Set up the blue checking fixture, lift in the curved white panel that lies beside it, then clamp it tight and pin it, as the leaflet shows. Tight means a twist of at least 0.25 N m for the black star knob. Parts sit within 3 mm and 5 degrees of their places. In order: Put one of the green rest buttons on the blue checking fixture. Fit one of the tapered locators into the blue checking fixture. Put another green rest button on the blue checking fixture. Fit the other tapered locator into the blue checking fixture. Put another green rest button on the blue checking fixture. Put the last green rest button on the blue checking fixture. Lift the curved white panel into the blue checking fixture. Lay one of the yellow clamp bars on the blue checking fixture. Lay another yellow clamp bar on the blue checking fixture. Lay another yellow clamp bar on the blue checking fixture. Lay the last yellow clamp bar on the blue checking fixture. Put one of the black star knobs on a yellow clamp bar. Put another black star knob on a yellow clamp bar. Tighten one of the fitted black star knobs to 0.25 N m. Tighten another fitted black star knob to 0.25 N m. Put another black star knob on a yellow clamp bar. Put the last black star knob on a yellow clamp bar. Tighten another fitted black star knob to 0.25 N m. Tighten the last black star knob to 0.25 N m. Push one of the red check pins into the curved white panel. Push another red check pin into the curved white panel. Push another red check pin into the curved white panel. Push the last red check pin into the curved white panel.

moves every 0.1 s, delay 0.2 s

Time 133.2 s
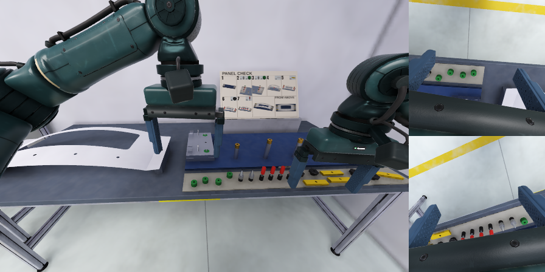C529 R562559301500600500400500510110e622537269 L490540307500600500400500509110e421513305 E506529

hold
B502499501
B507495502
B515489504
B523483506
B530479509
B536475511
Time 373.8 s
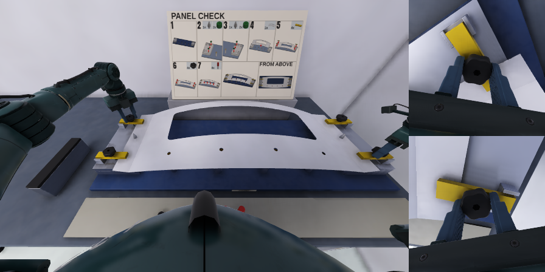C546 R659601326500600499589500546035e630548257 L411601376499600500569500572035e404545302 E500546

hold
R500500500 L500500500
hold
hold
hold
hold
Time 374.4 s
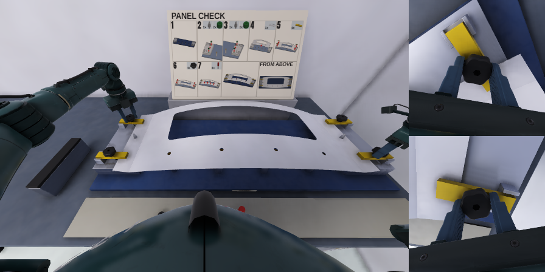C546 R659601326500600499589500546035e631548257 L412601376499600500569500573035e404545302 E500546

R498500501500500500514 L499500501500500500514
R496498501501499500500 L499498501500501499500
R497490501 L499491501
R499480500 L501482498500500500484
R497469499 L508476492500498500500
R492464498500499500482 L515475484
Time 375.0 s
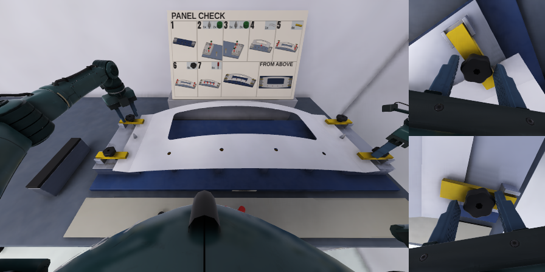C546 R658597326500600500588500547049e631547256 L411597376500600500569500572048e404543302 E500546

R482471496500491500500 L523482474500496500500
R471482494500481500500 L530491467499495500500
R458491491500473500500 L537497460499494500500
R448497490500468500500 L540497457499493499500e483501486
R440499488500465501500 L541497454499493499500
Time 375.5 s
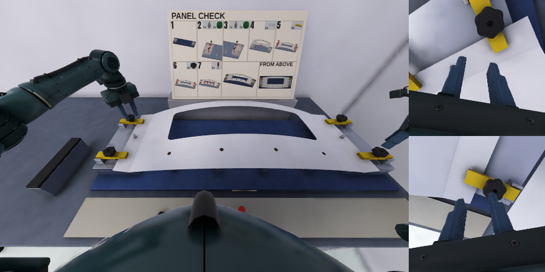C546 R649584324501600501578499562031e632543253 L423589365500600501565500576031e396542296 E500546

R438499487500464501500 L542497454499493499500
R437500487499464501500 L543498455499493499500
R437500488499464501500 L542498455499493500500
R435500488500463501500 L543498454499493500500
R436500487500464500500 L542497455499493499500
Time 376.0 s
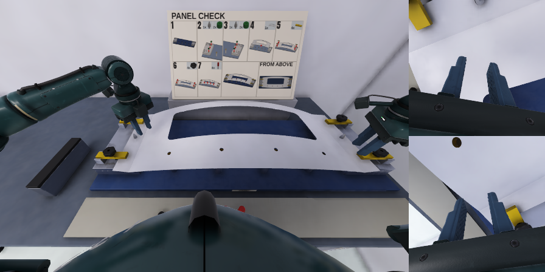C546 R618584317501600501526499597031e634539244 L444588341500600501554499584031e390543291 E500546

R436500487500464500500 L541497456499494499500e512500510
R436499487500464501500 L539498458499494499500e514498512
R436499487499463501500e491515533 L531499468499495499500
R436500487499464501500e486518540 L520500480499497500500
R435499487500464500500e481517546 L510500490499499500500
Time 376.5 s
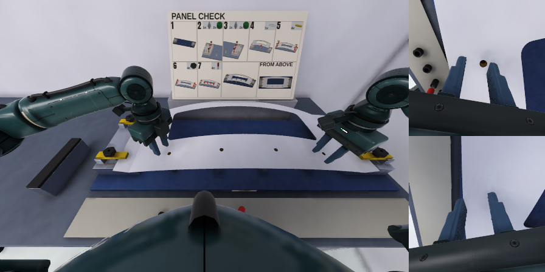C546 R581583309500600501455499589031e631545255 L467586317501600501543499590031e395543296 E500546

R436500486500464500500e478508548
R437499485500463500500e474495550
R437498484499463501500e469488551
R437499483499464501500e462485552
R437499481500464501500e453484551
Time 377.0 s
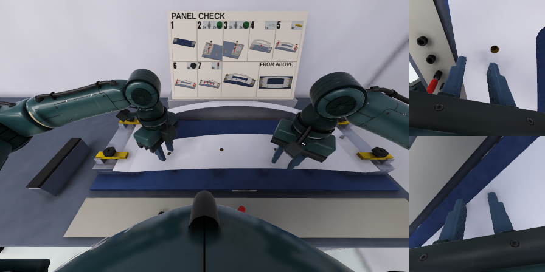C546 R552583302500600502412500548031e622549275 L469586315501600500542500591031e397544297 E500546

R438499479500464500500e448484548
R439499478500464500500e442482543
R439499477500464501500e435488538 Le501502500
R440499476500465501500
R443500477499467500500
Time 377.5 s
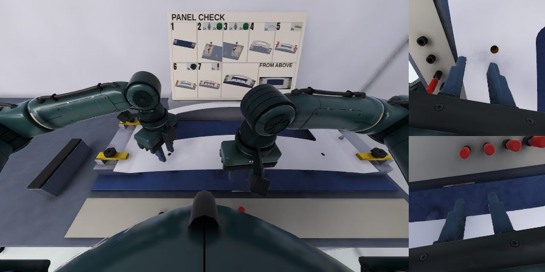C546 R520584291501600501401501484031e596542301 L469588315501600500542500591031e397544297 E500546

R448500479500469500500
R458507483500474501500
R469516487500480501500
R481529493500489501500
R491536497500496501500
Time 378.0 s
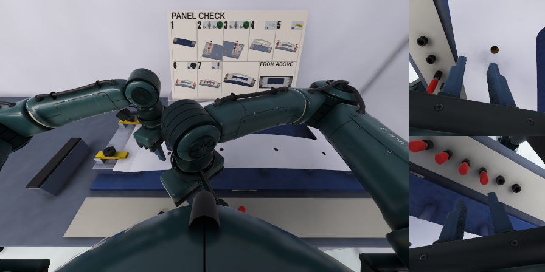C546 R493585280500600501427501432031e560540312 L469586315501600500543500591031e397544297 E500546

R497535500
R499527500
R500515500
hold
hold
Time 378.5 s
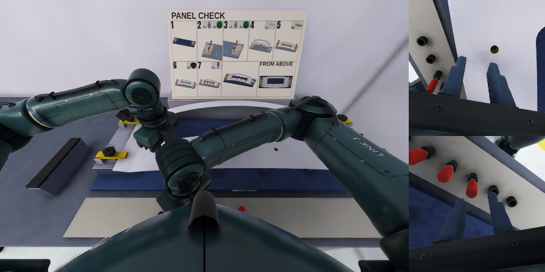C546 R490600279500600501430500429031e558548312 L469586315501600500543500591031e397544297 E500546

hold
R502505501
R504512502499500499500
R505519502
R503523502
R502521501
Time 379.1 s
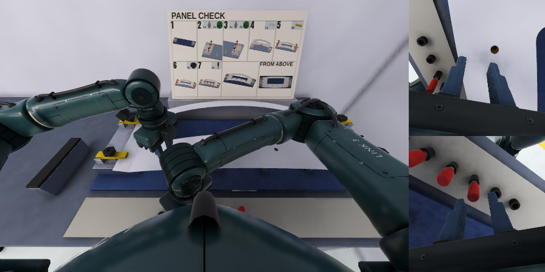C546 R491604279500600500430500429031e560551311 L469586315501600500543500591031e397544297 E500546

R501515500
R501507500
hold
R500500500
R500500500500500500469
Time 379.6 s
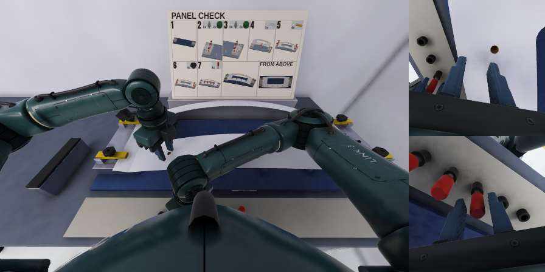C546 R492611280500600500429500429031e561554310 L469586315501600500543500591031e397544297 E500546

hold
hold
hold
R500500500
hold
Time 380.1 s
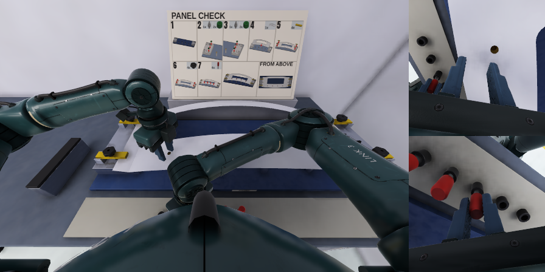C546 R492611280500600500429500429017e561554310 L469586315501600500543500591031e397544297 E500546

hold
R500490500
R500478500
R502462501
R506453504
R517453511
R530460518 L501499500
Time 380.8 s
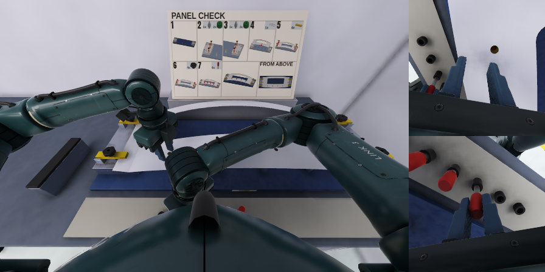C546 R493600280500600500429500429017e562547312 L469586315501600500543500591031e397544297 E500546

R541466525 L504492498
R546468529 L508486495
R548469530 L515489488
R549469530e556475476 L524497481
R549469530e551472472 L535505473
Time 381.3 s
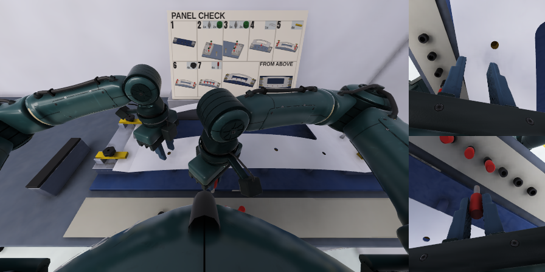C546 R511580292500600500430500429017e586537307 L471582313501600500542499591031e400542299 E500546

R549468531e544480471 L542511467
R549468531e540481469 L547514464
R548469530e533482470 L549516463
R547470529e527481471 L548515463
R544473527e521485475 L546515464499500500500
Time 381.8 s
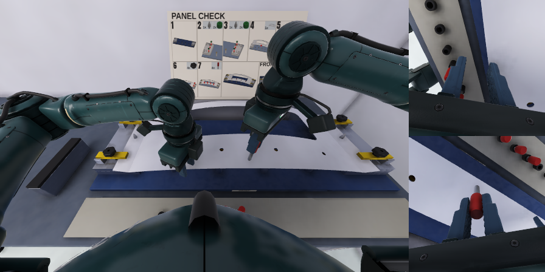C546 R534565306500600499430499429017e606528294 L489586300501600500543499591031e416544307 E500546

R538484523 L540517470
R529498518501500499500 L532519476500500500500
R518517512 L519521485
R508531505 L509521492
R502534501 L503513498
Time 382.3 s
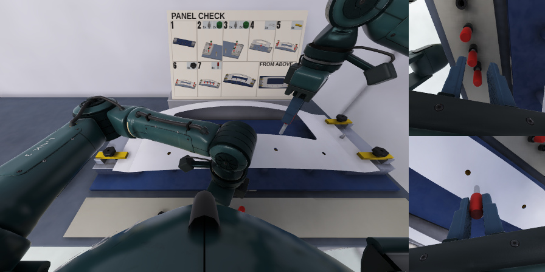C546 R555555319500600500430500429017e616523283 L512595283500600500542500591031e443549311 E500546

R500527500 L501504500
R499515500
hold
hold
L500500500
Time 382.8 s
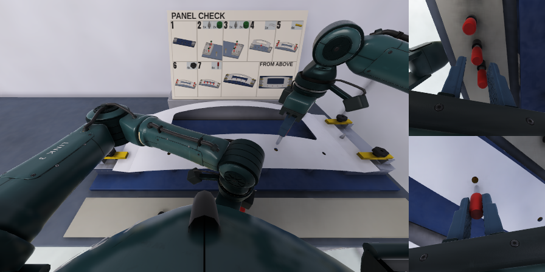C546 R557569320500600500430500429017e619529281 L514601281500600500542500591031e446552311 E500546

L500502500
R500500500 L500511500
L500522500
L500527500
L501525500
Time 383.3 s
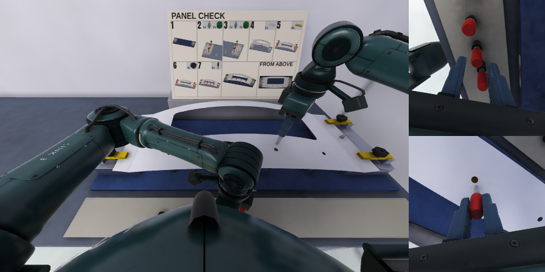C546 R557569320500600500430500429017e619529281 L514604281500600500543500590031e446553310 E500546

L501515500
L500506500
hold
L500500500500500500469
hold
